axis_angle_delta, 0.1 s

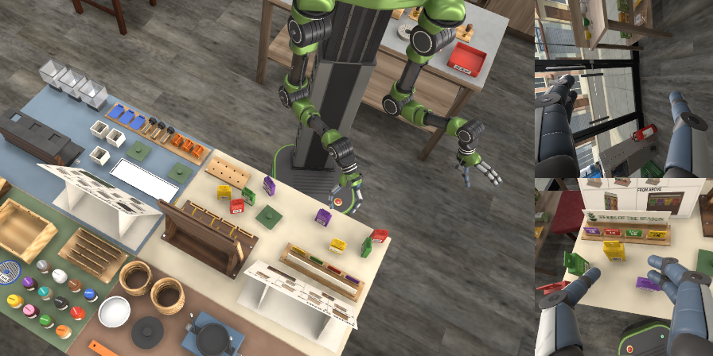R 541 -30 987, 69 -18 -70, -28 -96 -3, 65, tips 0 -42 145, 12 40 147, -12 41 147. L 443 523 1060, 67 56 -50, -38 -32 -87, 126, tips 0 75 145, 12 -74 147, -12 -74 147. Base. Camera 1331 -444 2602, -49 6 -87, -1 100 8

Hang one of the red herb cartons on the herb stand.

right position: -0.4 7.5 -1.3; rotation: 0.12 0.76 0.63 4.0; gripper: 6.5; thumb: 0.0 0.0 0.0; index: 0.0 0.0 0.0; middle: 0.0 0.0 0.0
left position: 0.0 0.0 0.0
